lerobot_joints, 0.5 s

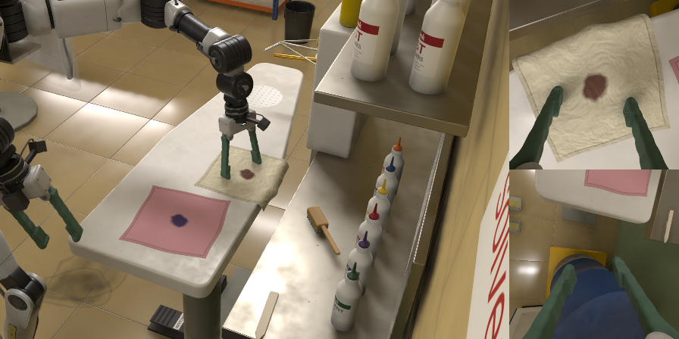R joints 143 30 -106 127 -66 0 -102, 500 -129 177, 30 17 -94, 89 31 34, 60. L joints 116 46 -104 73 -70 5 91, 662 434 17, 14 -7 -99, -45 -89 0, 99. Torso joints 489. Camera 1134 -771 991, -27 75 -61, 93 37 5
{"right_j1.pos": 142.6, "right_j2.pos": 29.5, "right_j3.pos": -106.0, "right_j4.pos": 127.3, "right_j5.pos": -66.2, "right_j6.pos": -0.2, "right_j7.pos": -102.0, "right_grip.pos": 48, "left_j1.pos": 116.3, "left_j2.pos": 45.7, "left_j3.pos": -103.6, "left_j4.pos": 73.1, "left_j5.pos": -69.8, "left_j6.pos": 4.6, "left_j7.pos": 91.4, "left_grip.pos": 80, "t1.pos": 489.2}

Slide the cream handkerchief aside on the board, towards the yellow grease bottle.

{"right_j1.pos": 142.5, "right_j2.pos": 29.7, "right_j3.pos": -106.1, "right_j4.pos": 127.3, "right_j5.pos": -66.1, "right_j6.pos": -0.3, "right_j7.pos": -102.2, "right_grip.pos": 48, "left_j1.pos": 118.6, "left_j2.pos": 44.1, "left_j3.pos": -102.8, "left_j4.pos": 79.7, "left_j5.pos": -72.9, "left_j6.pos": 2.7, "left_j7.pos": 102.6, "left_grip.pos": 80, "t1.pos": 489.7}
